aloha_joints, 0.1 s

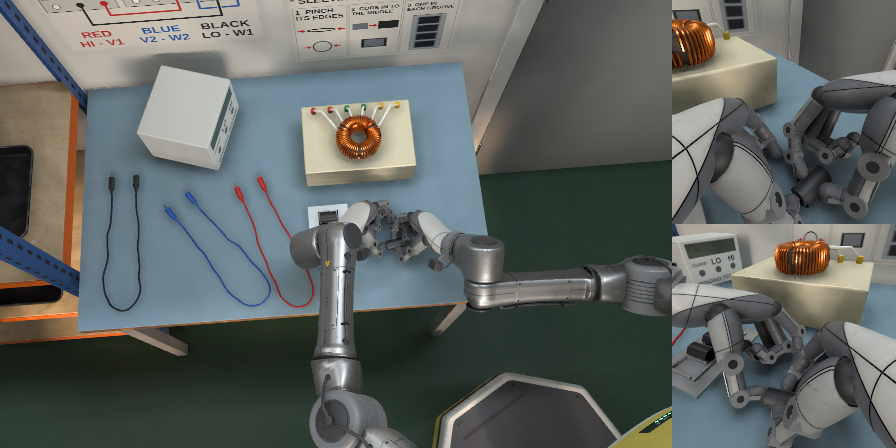R joints 29 13 -52 92 -6 -61 100, 655 54 11, 20 56 -81, 94 -35 0, 6, tips 17 35 123, 18 67 124, 7 47 79, -11 44 70. L joints 52 28 -49 64 99 -58 -15, 683 53 6, -43 -38 -82, -67 75 0, 27, tips 15 -21 122, 17 -80 123, 7 -47 80, -11 -43 71. Torso joints 751. Base. Camera 394 354 1382, 26 -15 -95, -56 -83 -2
[0.900, 0.497, -0.858, 1.115, 1.730, -1.005, -0.255, 0.26, 0.015, -0.021, 0.122, 0.017, -0.080, 0.123, 0.007, -0.047, 0.080, -0.011, -0.043, 0.071, 0.500, 0.221, -0.905, 1.599, -0.096, -1.068, 1.748, 0.05, 0.017, 0.035, 0.123, 0.018, 0.067, 0.124, 0.007, 0.047, 0.079, -0.011, 0.044, 0.070, 0.751, 0.000, 0.000, 0.000]

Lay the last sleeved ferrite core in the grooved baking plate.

[0.902, 0.520, -0.841, 1.120, 1.743, -1.023, -0.263, 0.26, 0.015, -0.021, 0.122, 0.017, -0.081, 0.123, 0.007, -0.047, 0.080, -0.011, -0.043, 0.071, 0.499, 0.221, -0.905, 1.601, -0.097, -1.069, 1.748, 0.05, 0.017, 0.034, 0.123, 0.018, 0.067, 0.124, 0.007, 0.047, 0.079, -0.011, 0.044, 0.070, 0.751, 0.000, 0.000, 0.000]
